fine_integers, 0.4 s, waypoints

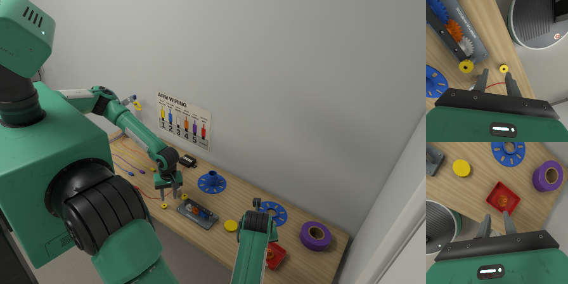R 506 -359 135, 41 8 -91, 71 -66 26, 29. L 462 69 66, -1 1 -100, -85 52 1, 39. Base. Camera -59 -610 970, 61 53 -59, 68 -73 5
50597,-35874,13470,27005,12447,6228,2854,46232,6927,6553,15370,-27335,-155,3931,0,0,0

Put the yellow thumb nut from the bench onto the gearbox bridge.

50584,-35860,13491,27002,12444,6226,2854,44586,8383,4204,23490,-20771,-114,3931,-8,3,2
